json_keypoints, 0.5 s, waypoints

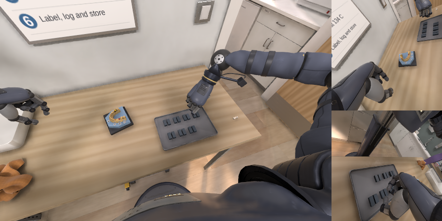R 424 -242 73, 13 1 -99, -62 78 -7, 9, tips 18 30 106, 18 64 108, 6 44 74, -10 40 66, -22 39 59. L 441 310 203, 0 0 -100, -77 64 0, 11, tips 15 -29 124, 15 -66 126, 6 -43 74, -10 -40 66, -21 -39 59. Base. Camera 121 -18 551, 56 -15 -81, -26 -97 0
{"right": {"points": [408.3, -243.9, 191.6, 432.9, -253.4, 73.6, 415.1, -230.9, 71.6], "thumb": [17.5, 29.8, 106.2], "index": [17.8, 63.6, 107.6], "middle": [6.3, 43.6, 73.9], "ring": [-10.0, 40.1, 65.7], "little": [-21.5, 39.4, 59.2]}, "left": {"points": [440.2, 310.1, 323.0, 428.8, 320.4, 202.9, 452.6, 300.4, 203.0], "thumb": [14.9, -28.6, 124.1], "index": [14.8, -65.9, 125.6], "middle": [6.3, -43.3, 74.3], "ring": [-10.0, -40.4, 66.1], "little": [-21.5, -38.8, 59.4]}, "base": [0.0, 0.0, 0.000]}

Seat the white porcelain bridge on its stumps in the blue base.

{"right": {"points": [384.8, -360.4, 191.8, 404.4, -362.9, 72.6, 377.1, -354.0, 71.4], "thumb": [17.9, 29.3, 107.0], "index": [17.7, 63.2, 107.6], "middle": [6.2, 43.7, 74.1], "ring": [-10.0, 40.3, 65.1], "little": [-21.3, 39.4, 59.2]}, "left": {"points": [440.2, 310.1, 322.9, 428.9, 320.5, 202.9, 452.5, 300.6, 202.9], "thumb": [14.8, -28.4, 124.1], "index": [14.6, -65.6, 125.5], "middle": [6.2, -43.9, 74.5], "ring": [-10.0, -40.1, 65.9], "little": [-21.3, -38.9, 58.9]}}
